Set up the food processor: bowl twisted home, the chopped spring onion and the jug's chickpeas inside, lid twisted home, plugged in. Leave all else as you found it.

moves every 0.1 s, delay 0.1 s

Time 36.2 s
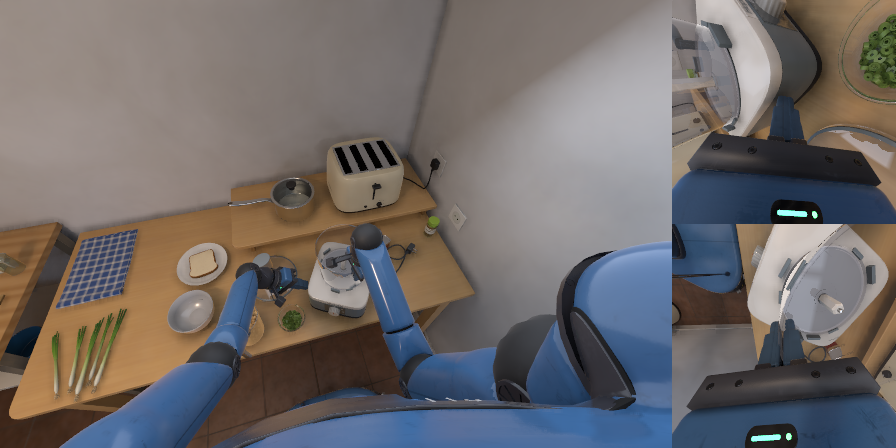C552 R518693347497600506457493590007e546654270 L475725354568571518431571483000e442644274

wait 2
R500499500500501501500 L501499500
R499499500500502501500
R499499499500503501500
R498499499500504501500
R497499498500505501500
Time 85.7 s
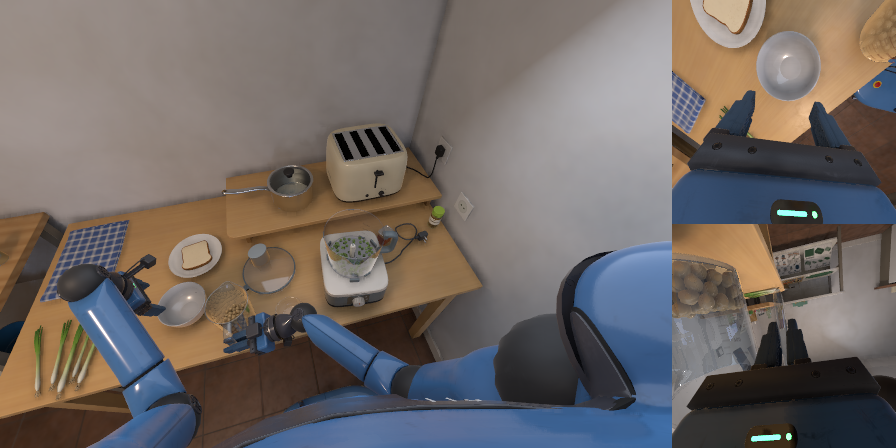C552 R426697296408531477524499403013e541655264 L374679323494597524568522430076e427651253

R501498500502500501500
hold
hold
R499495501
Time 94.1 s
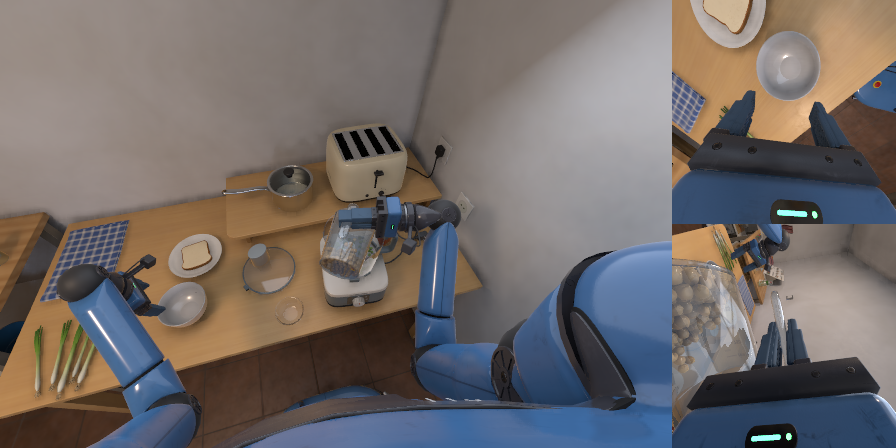C552 R504619346400505501495400496013e553653275 L374679323494597524568522430076e427651253

R502497507494500502500
R502498507494500502500
R502498507495500501500
R502498507495500501500
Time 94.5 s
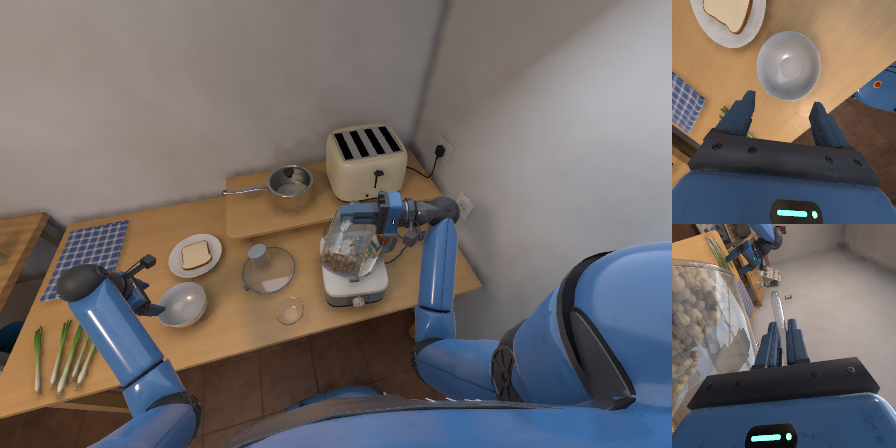C552 R504618349400502500498400504013e553653278 L374679323494597524568522430076e427651253

R501498507494500502500
R502498508494500502500
R502498507495500501500
R503498507495500501500
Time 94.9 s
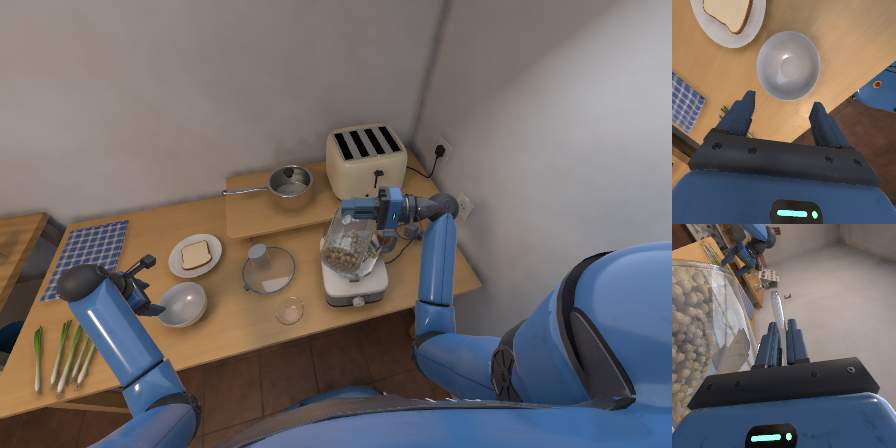C552 R505617353400500500500401512013e554652281 L374679323494597524568522430076e427651253

R503498507495501502500
R503498507494501502500
R502497506494500502500
R502497506495500502500
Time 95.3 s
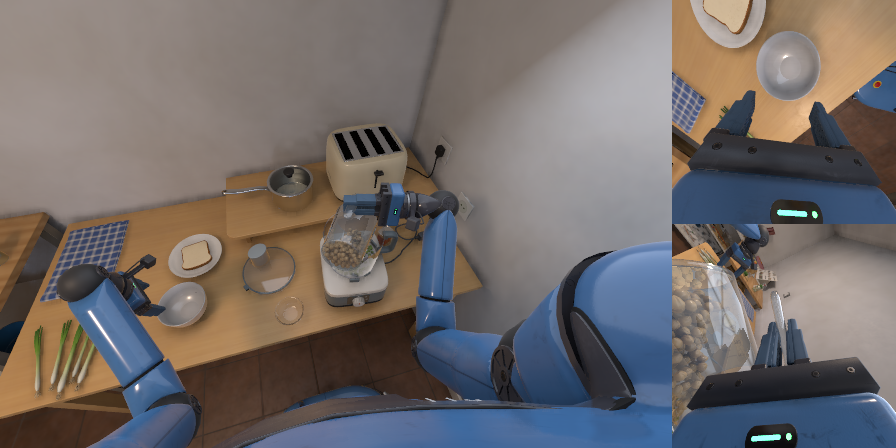C552 R506617356400498500502402520013e554651283 L374679323494597524568522430076e427651253

R502498507495500501500
R502498507494500501500
R502498506495500501500
R501499505496500501500
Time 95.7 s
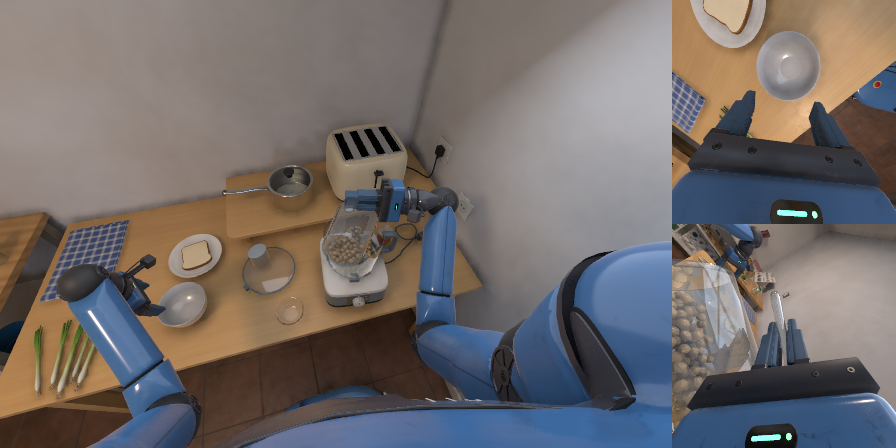C552 R507616359400496500504404528013e555651286 L374679323494597524568522430076e427651253

R501499503497500501500
R500498501498500501500
hold
R500499500
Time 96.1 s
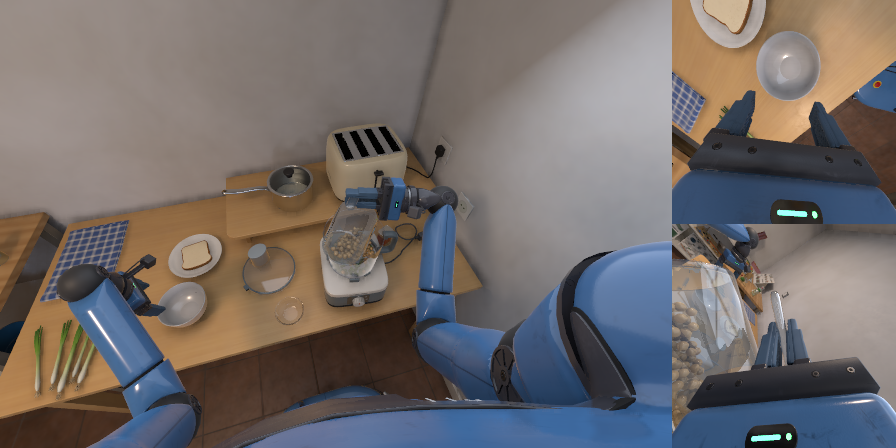C552 R507616360400495500505405531013e555650287 L374679323494597524568522430076e427651253

hold
hold
hold
hold
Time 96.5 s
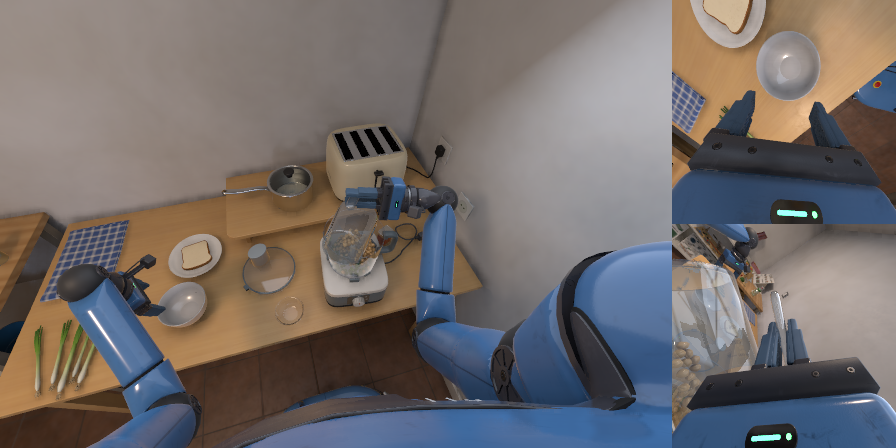C552 R508616360400494500505405532013e555650287 L374679323494597524568522430076e427651253

hold
hold
hold
hold
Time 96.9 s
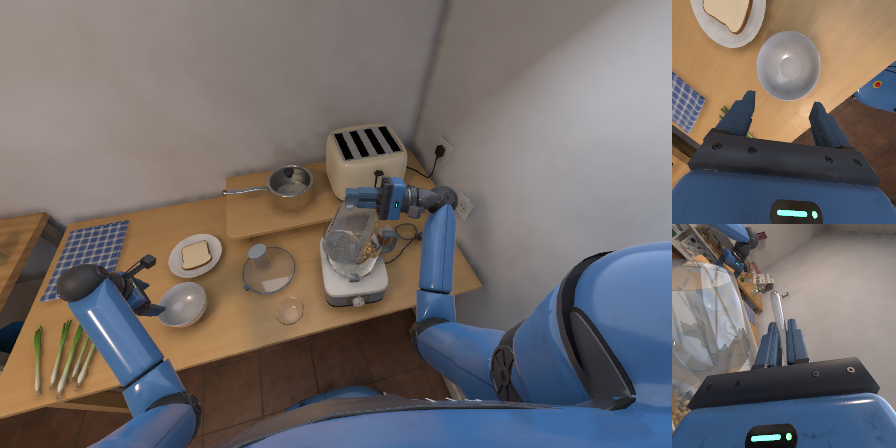C552 R508616360400494500505405531013e555650287 L374679323494597524568522430076e427651253

hold
hold
hold
hold
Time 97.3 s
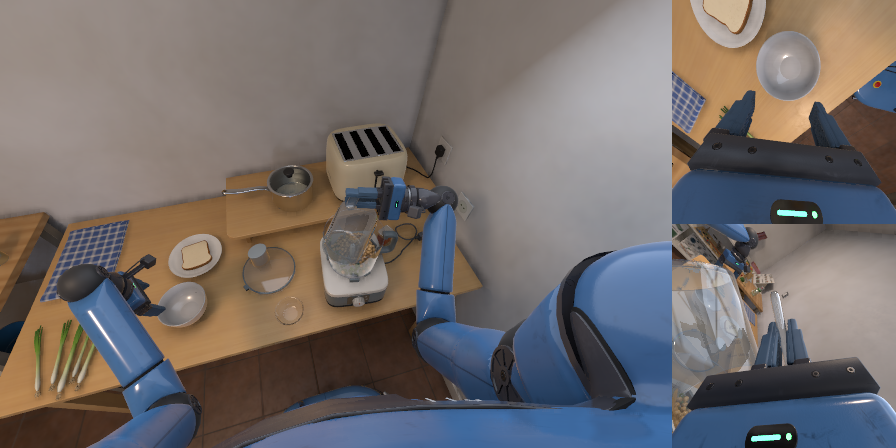C552 R508616360400494500505405532013e555650287 L374679323494597524568522430076e427651253

hold
hold
hold
R499499497501500500500
R498497493504500499500
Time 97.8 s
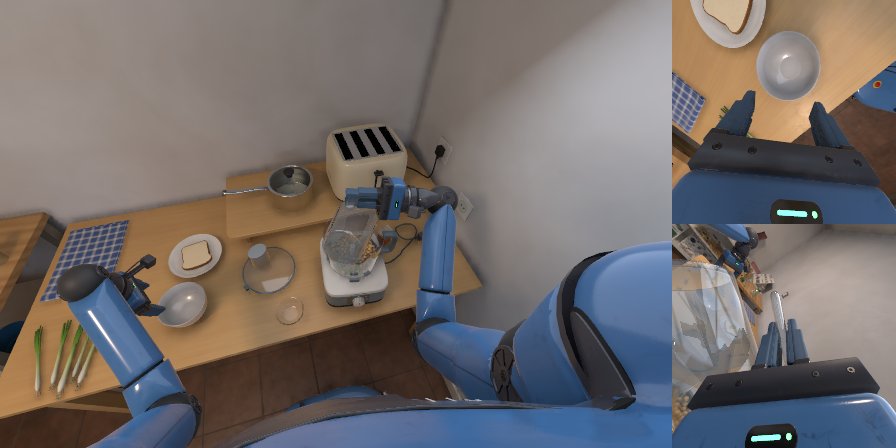C552 R508616360400494500505405532013e555650287 L374679323494597524568522430076e427651253

R496495486507500498500
R495493480510500498500
R494492475513499497500
R493491473515498497500
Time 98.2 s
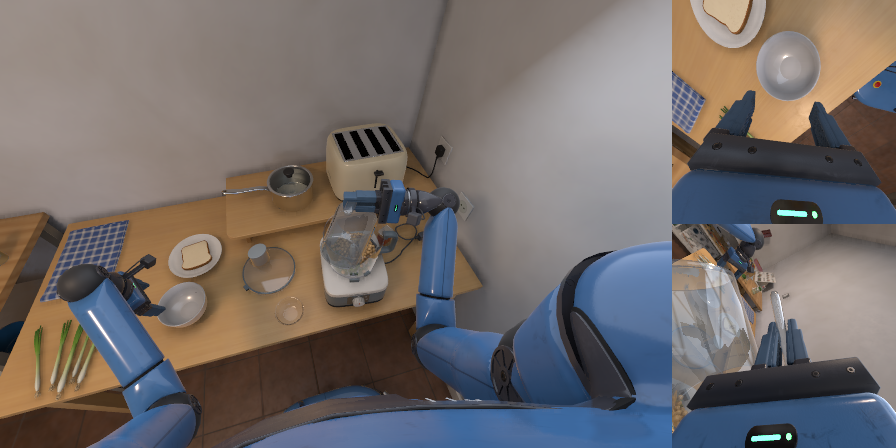C552 R506614355400497500503402522013e554651284 L374679323494597524568522430076e427651252

R492492472515499497500
R491493472515499496500
R488495474516498496500
R486498475516498497500
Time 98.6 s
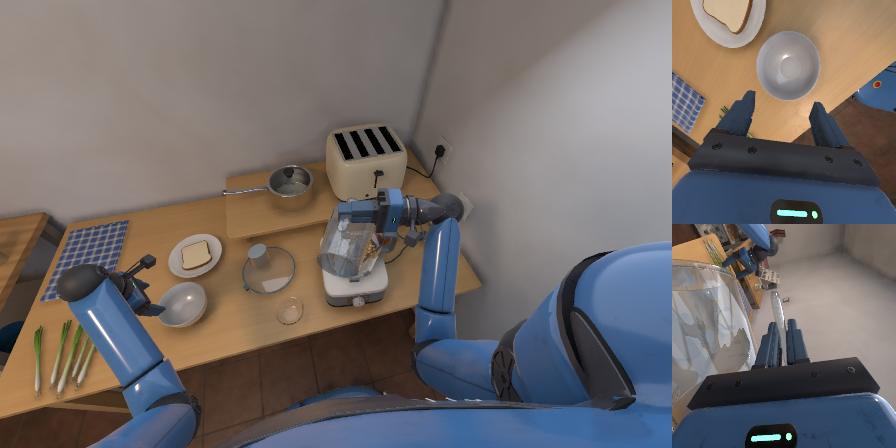C552 R502611343400503499497400498013e553653277 L374679323494597524568522430076e427651253

R484501476515498497500
R481503477515497497500
R479506479515497497500
R478508480515497496500
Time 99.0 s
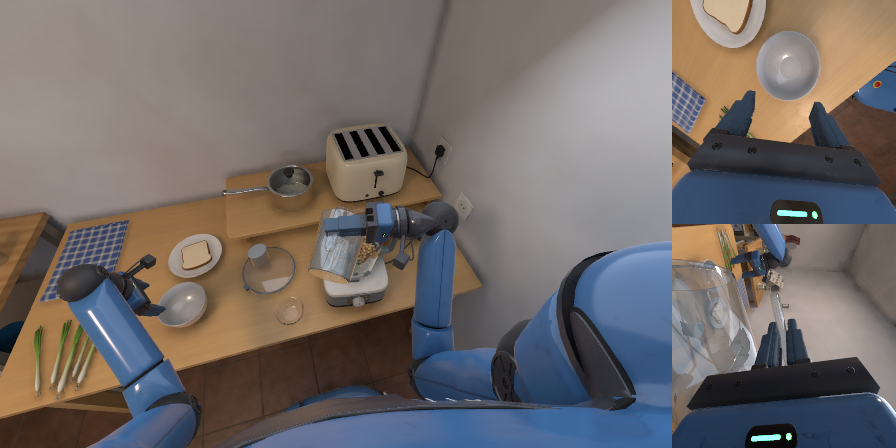C552 R495612332400509497492404474013e551654271 L374679323494597524568522430076e427651253

R477508480515497496500
R478508479515497497500
R478509480515497497500
R478511481515497497500
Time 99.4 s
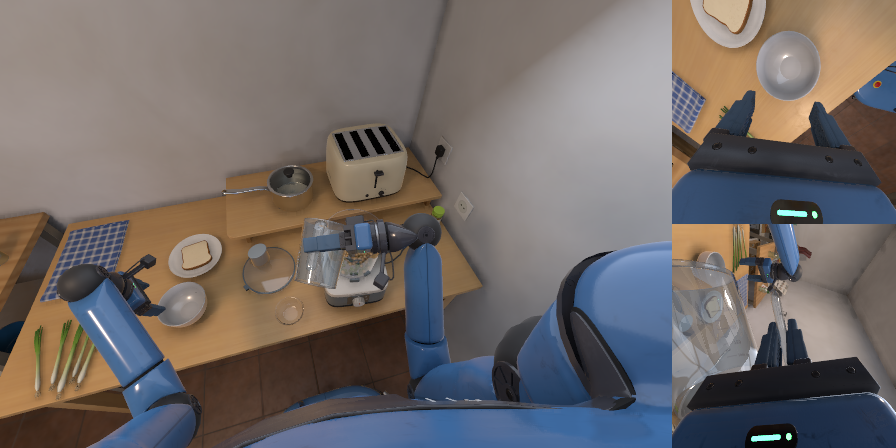C552 R485615323401515496489413452013e550655263 L374679323494597524568522430076e427651253

R477514483515496498500
R477518485515495498500
R476523487515495498500
R476526488515494499500
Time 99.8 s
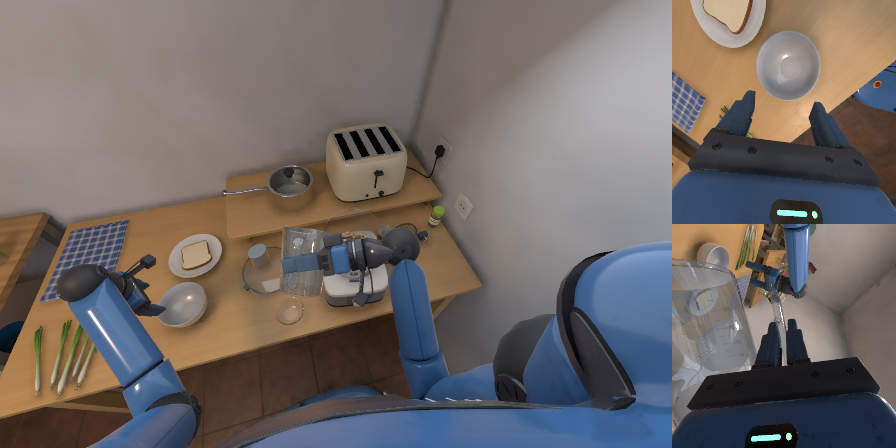C552 R474622316402520494490427432013e551655257 L374679323494597524568522430076e427651253

R477528488515494499500
R477528488514494499500
R476529489514493500500
R476530489515493500500
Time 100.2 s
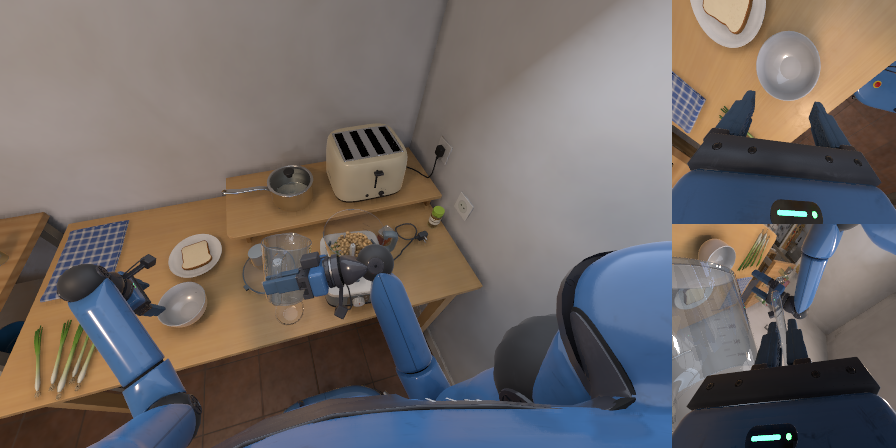C552 R463634311403523489496445417013e553655253 L374679323494597524568522430076e427651253

R475531489515494499500
R474532489514494499500
R473534490514494500500
R472536491513494501500
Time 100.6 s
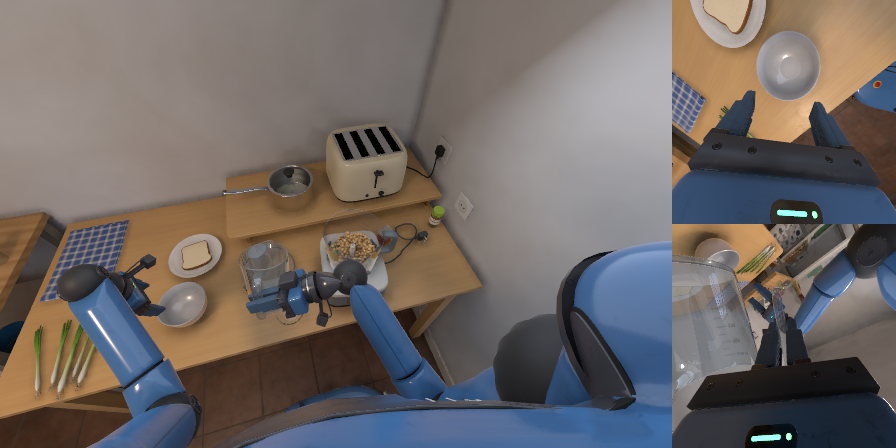C552 R452648306405526485505464407013e553655254 L374679323494597524568522430076e427651253

R472536493512494501500
R472536494511495501500
R472537494510496501500
R472538494509496502500
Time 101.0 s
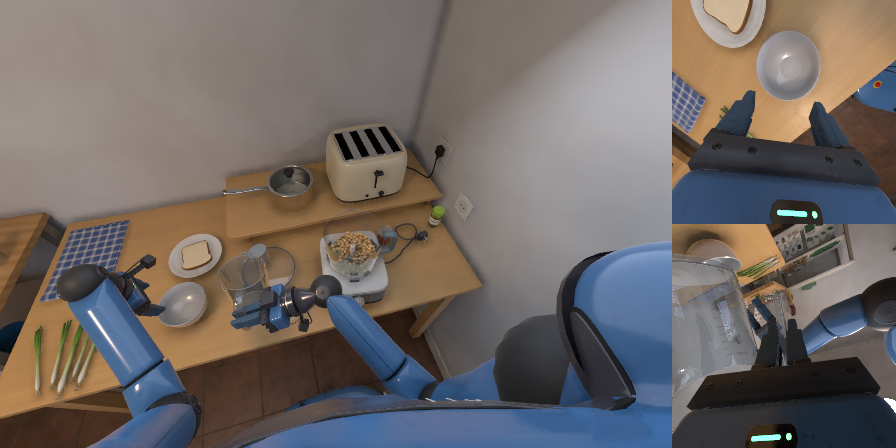C552 R439664302406528481514483403013e551655257 L374679323494597524568522430076e427651253

R475539493509496502500
R479540493509496501500
R485542495508497501500
R491543497506499501500
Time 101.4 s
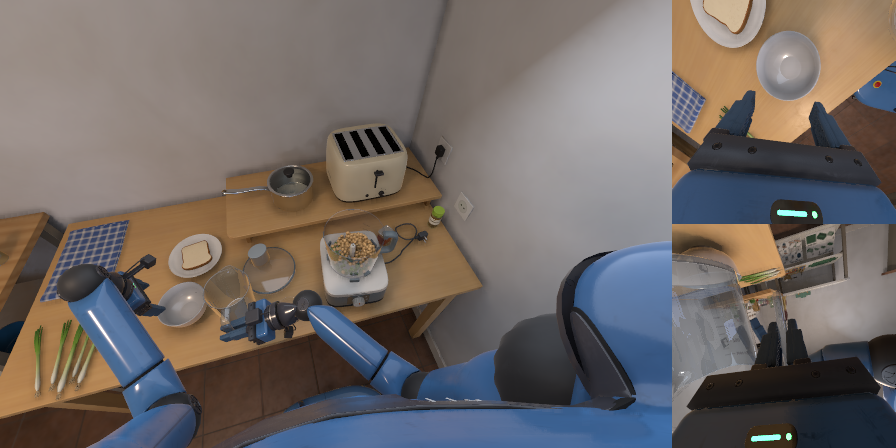C552 R428682299407528478522497402013e545655262 L374679323494597524568522430076e427651253

R497540499504500500500
R501534500503500500500
R502524500
R501515500501501500500
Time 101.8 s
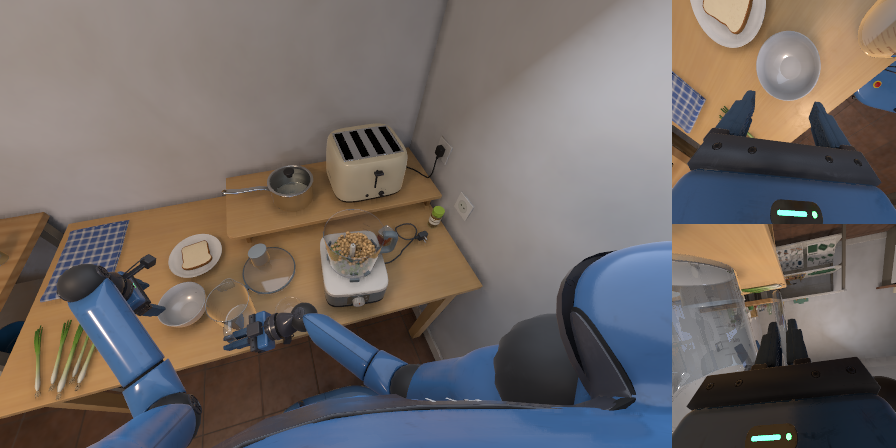C552 R426699298407529479523503403013e540654265 L374679323494597524568522430076e427651253

R500507500
R501502499501500500500
hold
R500499500
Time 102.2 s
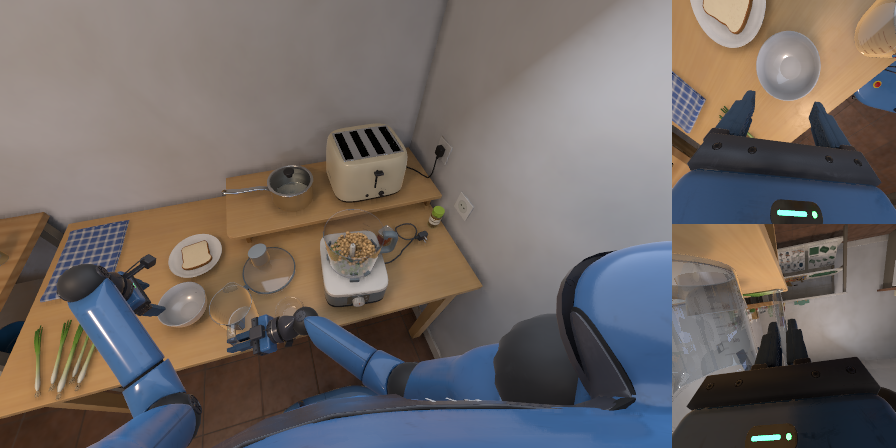C552 R426703298406529479523504403013e539654266 L374679323494597524568522430076e427651253

hold
R500499500
R500500500501500500500
R500502499
R500504499
R500504499
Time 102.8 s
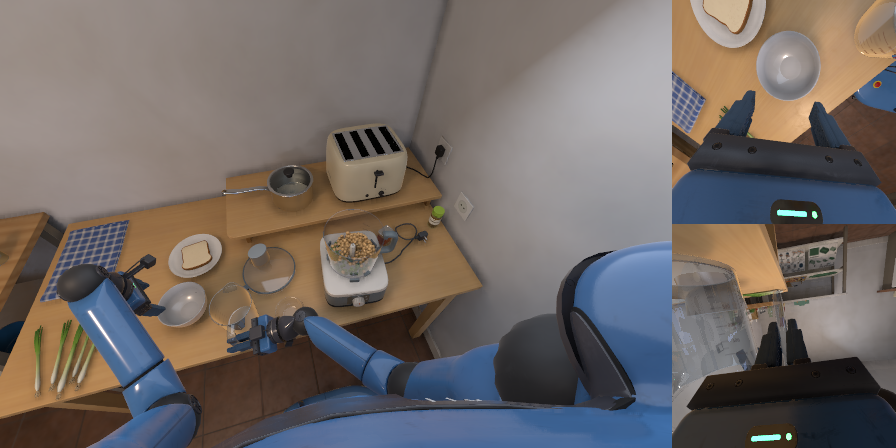C552 R426704298407529480523505403013e539654266 L374679323494597524568522430076e427651253

R500504499500500500500
R500505499
R500505499
R500504499
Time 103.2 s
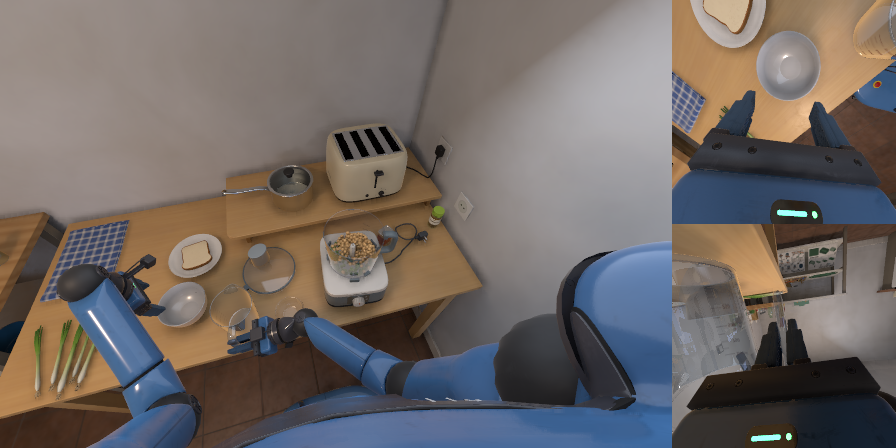C552 R426706297407529479523504403013e538654267 L374679323494597524568522430076e427651253

R500503499
R500504499
R500505499
R500504499500500499500
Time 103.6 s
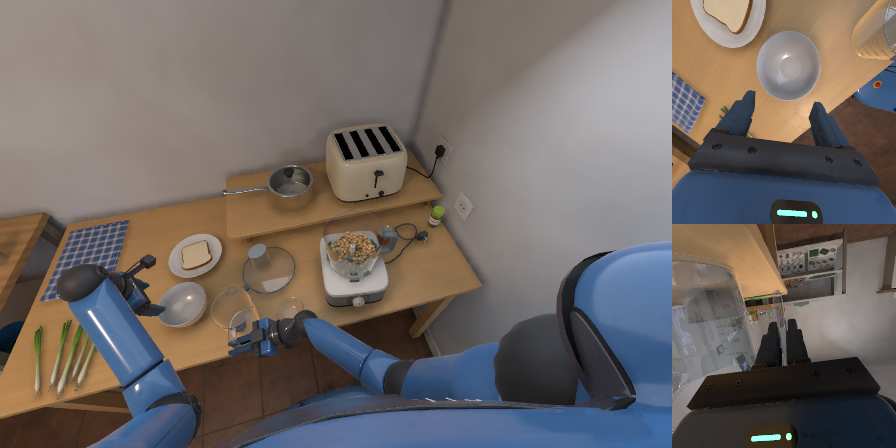C552 R426708297407529479523504403013e538654267 L374679323494597524568522430076e427651253

R500504499
R500505499
R500505499
R500505500
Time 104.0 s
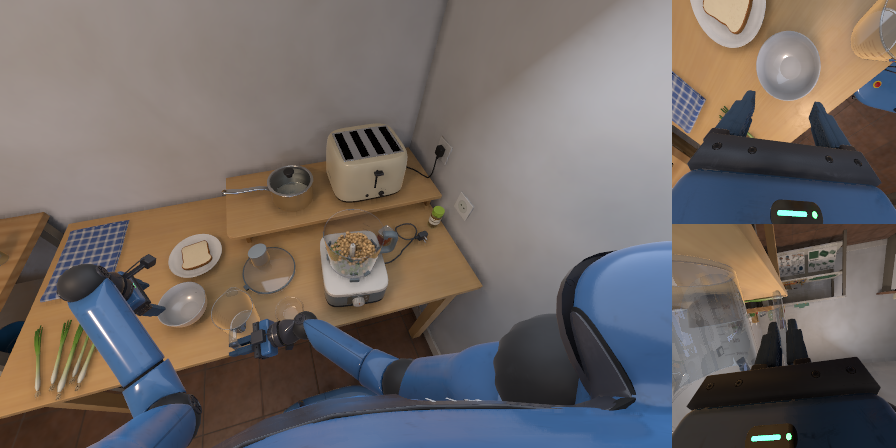C552 R426710296407530480523505403013e537654268 L374679323494597524568522430076e427651253

R500499500
hold
hold
R500500500
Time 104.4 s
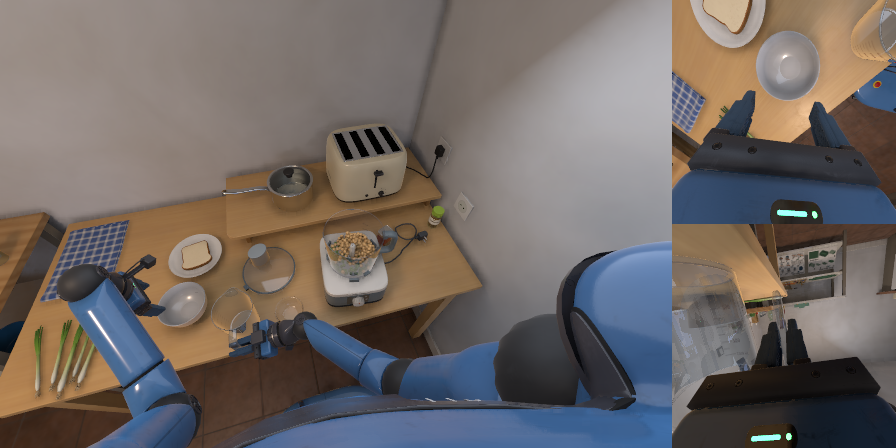C552 R425710297407530479523504403013e537654268 L374679323494597524568522430076e427651253

hold
hold
R501500500499500500514 L500499500500500500504
R501500500499500500511 L500500500
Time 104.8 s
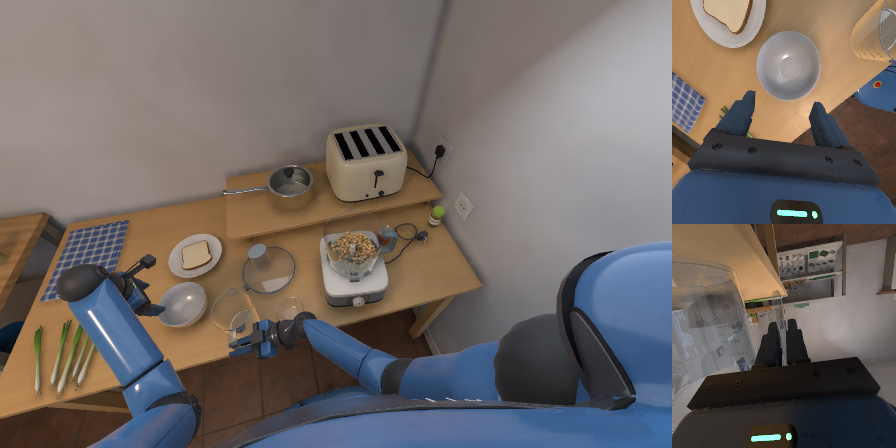C552 R425710296407530479523504403013e537654268 L374678323494597524568522430076e427651253

hold
hold
hold
hold
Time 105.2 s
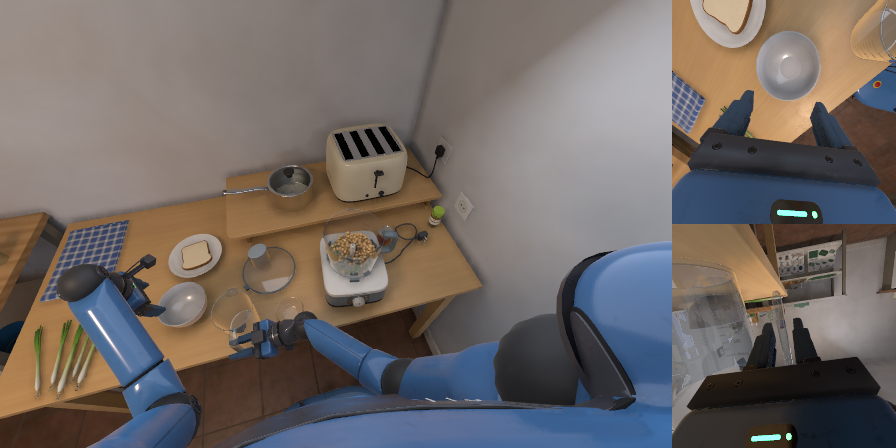C552 R426710296407530479523503403027e537654268 L374679323494597524568522430080e427651253

R502499500500499500505
R506498502
R514495504
R525492506 L500499500500500500503
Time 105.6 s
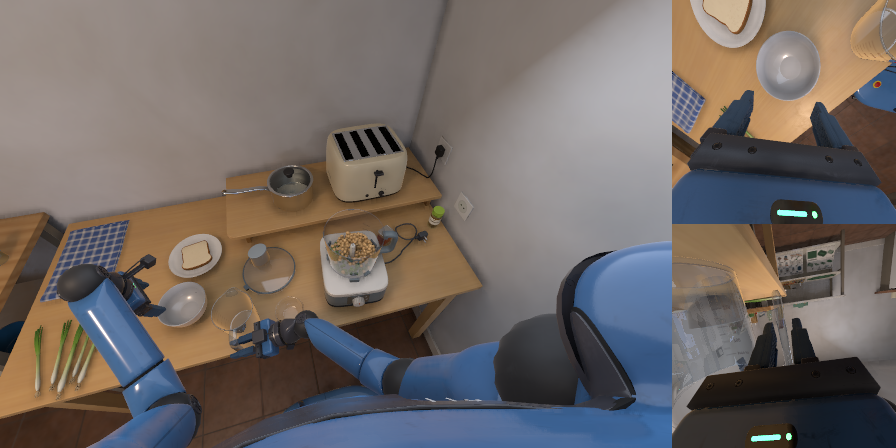C552 R427710297407530478524503403024e537654268 L374679323494597524568522430080e427651253

R535489508
R541486510
R544485512
R545485514 L500500500500500500494
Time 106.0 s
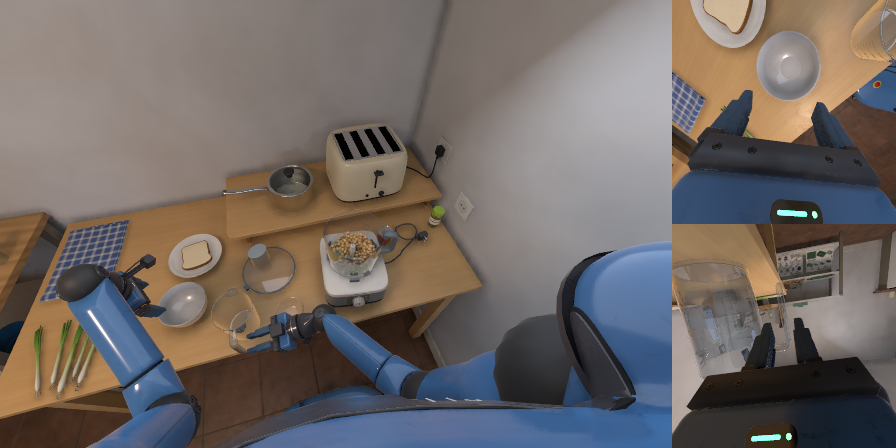C552 R441705300407530478524503403029e547655261 L374678323494597524568522430083e427651253

R545486514500501499500
R546488514500501498500 L500500500
R547490514501501497500 L502500501500500500504
R548492515501501495500 L505500503
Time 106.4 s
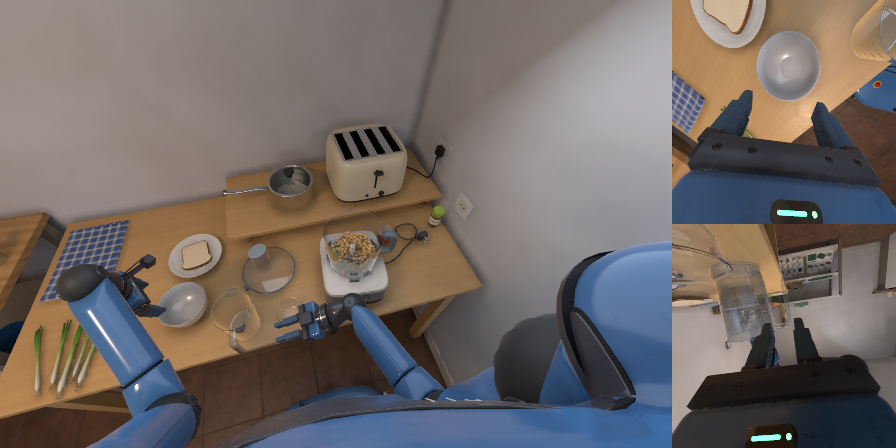C552 R462699306407531480523503403029e553655253 L374678323494597524568522430083e427651253

R547494515500502494500 L509501508499500500500
R547495514500502493500 L514501516498500500500
R547495514501501493500 L520501522497500499500
R549496515501501493500 L524501525497499499500
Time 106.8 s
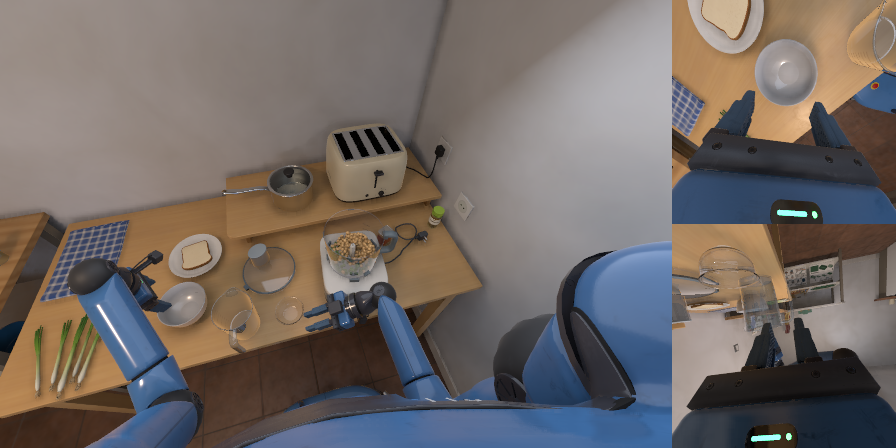C552 R483696313410540482520502402029e553655247 L378679327494597523568521430077e427650255

R549496515500502494500 L526500527497499499500
R548496515500502494500 L528501528496500499500
R548496516502501493500 L529501528496500499500
R548496517503501494500 L529501528497500499500
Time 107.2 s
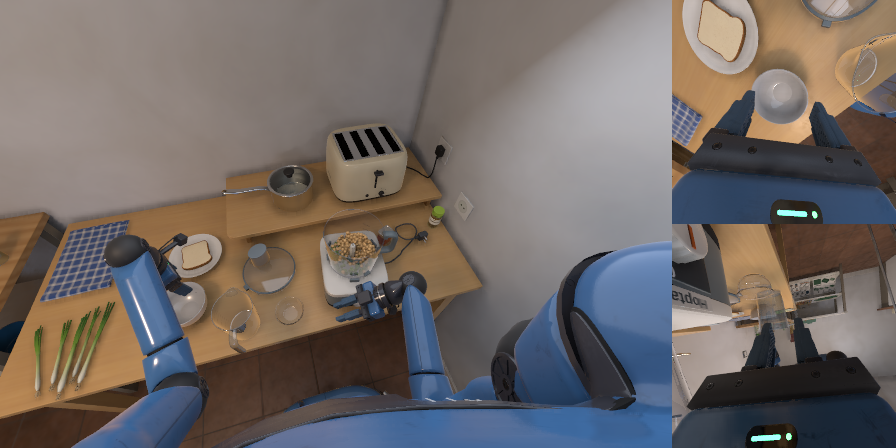C552 R505694319414548485517501401029e550655249 L389679339496598517569515429077e429648262

R548496518504502495500 L528500529497500499500
R547496520506502496500 L528500529497500499500
R545497522508502496500 L528501528497500499500
R544500524509502497500 L528501528497499499500
